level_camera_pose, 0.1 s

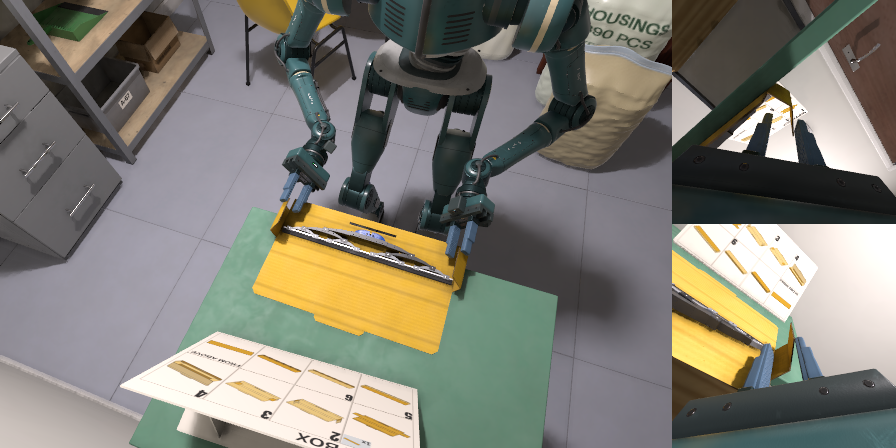R -136 823 525, -34 0 -94, -59 -78 21, 32. L 230 824 395, -34 0 -94, 59 -78 -21, 32. Base. Camera 871, -3 87 49, 100 4 0
R466706381466500406441422521032 L557706349466500406559422479032 B500500500

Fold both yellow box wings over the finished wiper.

R466706381466501406438425522025 L558706348466500406562425478025
